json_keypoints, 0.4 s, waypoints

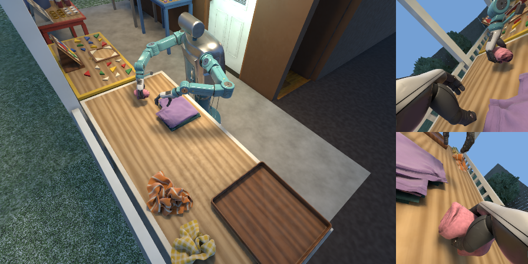R 614 101 868, 1 2 -100, 49 87 3, 26, tips 15 26 124, 21 67 126, 4 68 125. L 532 367 972, 27 -12 -96, -88 38 -29, 54, tips 15 -12 125, 21 -81 125, 4 -81 125. Base. Camera 820 1421 1970, -31 -56 -77, -90 44 4
{"right": {"points": [612.3, 98.0, 987.8, 602.6, 80.9, 867.2, 625.2, 120.9, 868.5], "thumb": [15.0, 26.4, 124.4], "index": [21.4, 67.2, 125.6], "middle": [4.2, 67.5, 125.0]}, "left": {"points": [500.0, 380.8, 1086.3, 499.8, 381.1, 960.6, 565.1, 352.7, 982.5], "thumb": [15.3, -12.1, 124.7], "index": [21.0, -81.5, 125.3], "middle": [3.9, -81.5, 125.2]}, "base": [0.0, 0.0, 0.000]}

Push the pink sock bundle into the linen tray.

{"right": {"points": [589.5, -1.8, 1091.6, 575.2, -10.6, 970.7, 612.2, 13.5, 972.7], "thumb": [15.3, 27.3, 124.3], "index": [21.3, 65.8, 124.8], "middle": [4.2, 67.1, 124.8]}, "left": {"points": [500.0, 380.9, 1086.2, 499.6, 381.3, 960.5, 565.1, 352.8, 982.5], "thumb": [15.3, -12.2, 124.7], "index": [21.0, -81.6, 125.0], "middle": [3.8, -81.1, 124.9]}}
